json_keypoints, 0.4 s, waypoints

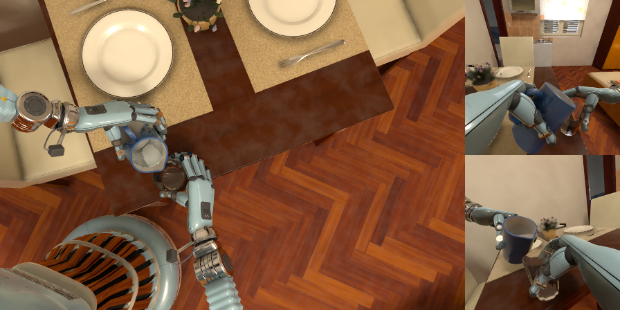R 414 -130 60, -6 79 -61, 98 17 12, 67, tips 17 47 130, 25 132 128, 7 129 127, -11 126 122, -28 129 106. L 454 -42 124, -45 -41 -79, -79 60 13, 85, tips 15 -42 130, 24 -143 128, 6 -144 127, -12 -143 122, -28 -142 106. Camera 399 -297 1148, 12 5 -99, 40 -92 0
{"right": {"points": [421.5, -224.3, 133.7, 371.7, -137.0, 54.9, 457.1, -122.2, 65.7], "thumb": [16.7, 46.7, 129.7], "index": [25.0, 131.6, 127.6], "middle": [6.7, 129.5, 127.4], "ring": [-11.5, 126.4, 122.2], "little": [-27.7, 128.6, 106.1]}, "left": {"points": [508.5, 7.2, 219.4, 413.1, -10.7, 131.4, 495.8, -74.3, 117.5], "thumb": [15.2, -41.6, 130.1], "index": [24.5, -142.8, 127.7], "middle": [6.4, -144.0, 127.5], "ring": [-11.6, -142.6, 122.2], "little": [-27.6, -141.7, 106.2]}}

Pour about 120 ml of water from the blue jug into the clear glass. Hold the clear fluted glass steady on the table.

{"right": {"points": [421.5, -224.2, 133.6, 378.7, -135.7, 55.9, 449.7, -123.4, 64.7], "thumb": [17.6, 57.8, 129.8], "index": [23.7, 115.0, 127.1], "middle": [6.5, 122.1, 126.6], "ring": [-11.5, 125.9, 122.3], "little": [-27.7, 128.9, 106.2]}, "left": {"points": [499.9, -16.1, 236.1, 418.4, -21.0, 137.2, 490.0, -74.8, 122.4], "thumb": [15.8, -55.8, 130.5], "index": [23.7, -126.2, 129.9], "middle": [6.0, -134.4, 128.1], "ring": [-11.2, -137.5, 122.6]}}
